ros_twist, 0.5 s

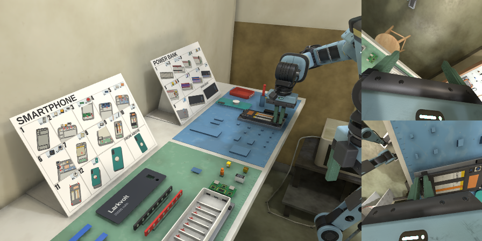R 316 -267 861, 0 0 -100, 94 -35 0, 11. L 290 389 1041, 0 0 -100, -25 97 0, 110. Base. Camera 530 855 1418, 15 -87 -46, -98 -17 0

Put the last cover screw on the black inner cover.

right_twist: {linear: {x: -0.030, y: -0.081, z: 0.024}, angular: {x: 0.00, y: 0.00, z: 0.00}}
right_gripper: {position: 0.011}
left_twist: {linear: {x: 0.000, y: 0.000, z: 0.000}, angular: {x: 0.00, y: 0.00, z: 0.00}}
left_gripper: {position: 0.110}
cmd_vel: {linear: {x: 0.000, y: 0.000}, angular: {z: 0.000}}
